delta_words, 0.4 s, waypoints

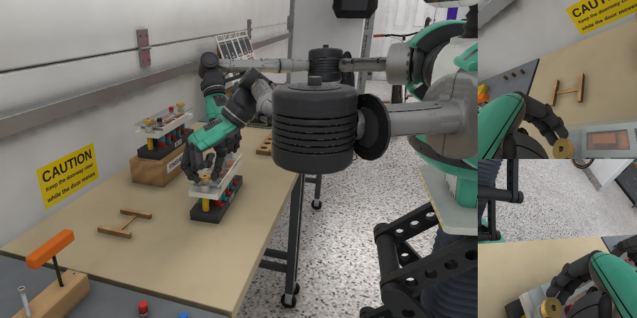R -26 335 894, 1 100 -3, 39 -3 -92, 20, tips 14 28 125, 24 64 125, 7 64 126, -10 40 66, -22 39 60. L -74 336 716, -4 100 -1, 98 4 22, 22, tips 15 -28 125, 24 -64 125, 6 -64 125, -10 -41 66, -22 -39 59. Base. Camera 1298, 0 38 92, 100 0 0

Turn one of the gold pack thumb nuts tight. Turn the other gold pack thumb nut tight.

R right 0 cw 12 close 16t503517495i499494498m499493497r500500497l501501498 L down 1 cw 11 close 17t501485495i498505498m500504497r500500495l501499497
